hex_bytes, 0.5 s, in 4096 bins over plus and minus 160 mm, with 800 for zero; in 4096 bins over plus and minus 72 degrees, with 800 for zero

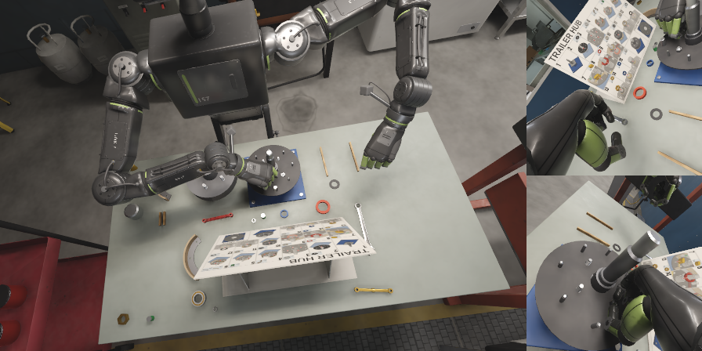R -92 838 353, 2 100 3, 99 -2 -10, 1, tips 18 35 106, 18 59 107, 7 44 72, -10 40 64, -22 39 57. L 230 746 361, 1 100 0, 54 0 84, 8, tips 18 -30 106, 18 -63 108, 7 -43 74, -10 -40 66, -22 -39 60. Base. Camera 1761, -10 91 40, 99 11 0

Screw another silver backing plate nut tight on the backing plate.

8007F97F57DB7FEDEFFFF7FA79283F7F785A8398018017C88018047D380380B7D68028037FF800800800EC3800800800800800800800800800800800800800800800800800800
